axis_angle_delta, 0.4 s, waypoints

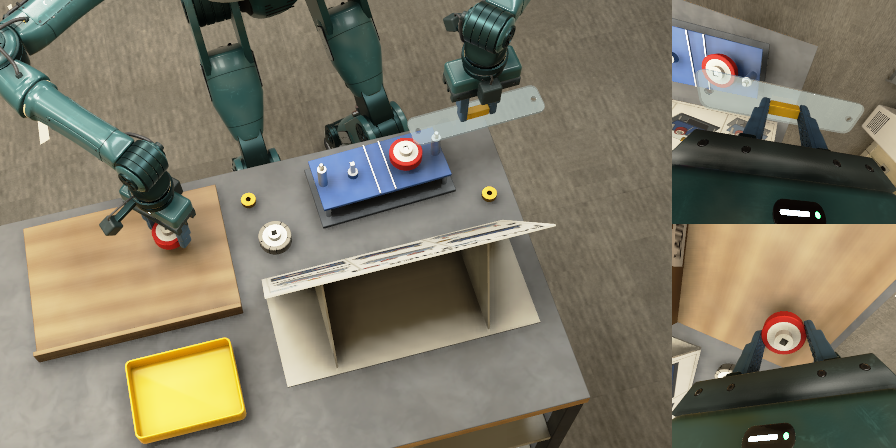R 438 -364 52, 1 0 -100, -82 -58 0, 55. L 491 169 159, 0 0 -100, 11 99 0, 39. Base. Camera 1282 -344 1533, -44 14 -88, 38 92 -4

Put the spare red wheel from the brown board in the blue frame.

right position: 1.0 12.7 6.5; rotation: -0.04 0.13 0.99 1.3; gripper: 4.4
left position: 0.0 0.0 0.0; gripper: 2.2
base: 0.0 0.0 0.0
